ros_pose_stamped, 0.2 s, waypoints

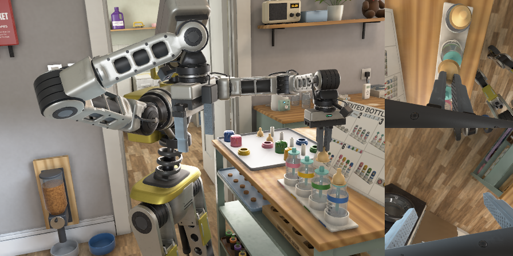R 304 -353 367, 0 0 -100, 0 100 0, 110. L 493 107 210, -1 1 -100, -81 -59 0, 11. Base. Camera 647 -977 598, -47 83 -28, 88 48 -6
right_pose: {position: {x: 0.3042, y: -0.3534, z: 0.3670}, orientation: {x: 0.001, y: -1.000, z: 0.000, w: 0.000}}
right_gripper: {position: 0.1100}
left_pose: {position: {x: 0.4934, y: 0.1074, z: 0.2097}, orientation: {x: -0.892, y: 0.453, z: 0.004, w: 0.002}}
left_gripper: {position: 0.0107}
base: {forward: 0.0000, left: 0.0000, turn_left: 0.000}

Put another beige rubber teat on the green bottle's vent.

right_pose: {position: {x: 0.3044, y: -0.3522, z: 0.3673}, orientation: {x: 0.001, y: -1.000, z: 0.000, w: 0.000}}
left_pose: {position: {x: 0.4935, y: 0.0995, z: 0.2046}, orientation: {x: -0.892, y: 0.452, z: -0.001, w: 0.003}}
left_gripper: {position: 0.0000}
base: {forward: 0.0001, left: 0.0001, turn_left: 0.001}
